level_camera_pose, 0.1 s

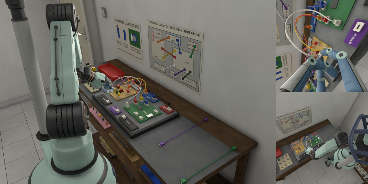R -200 621 1173, 58 71 41, -72 68 -15, 18, tips 0 28 101, 10 -1 143, -13 2 146. Base. Camera 758, -4 49 87, 100 8 0
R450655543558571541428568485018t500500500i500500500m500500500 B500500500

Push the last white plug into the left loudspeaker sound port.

R447663545557572540432569473003i485499493m514497493
